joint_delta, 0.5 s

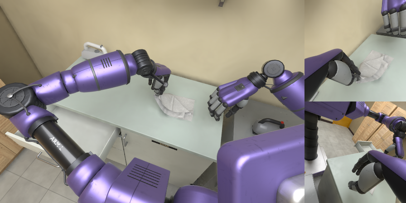R joints 87 10 -65 76 108 -91 -55, 680 69 1040, -1 -1 -100, -55 83 0, 45, tips 27 46 218, 37 118 219, 7 118 219, -22 119 213, -48 122 191. L joints -42 107 57 121 84 -60 35, 694 467 1063, 0 0 -100, -97 24 0, 0, tips 25 -72 218, 38 -90 220, 7 -88 219, -22 -88 213, -48 -92 191. Torso joints 400. Camera 6 308 1807, 62 18 -77, 34 -94 6

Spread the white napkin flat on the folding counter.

R490431480447484516455500t500500500i500500500m500500500r500500500l500500500 L492445499449596519270500t503472490i498517493m501508496r500499500l499499500
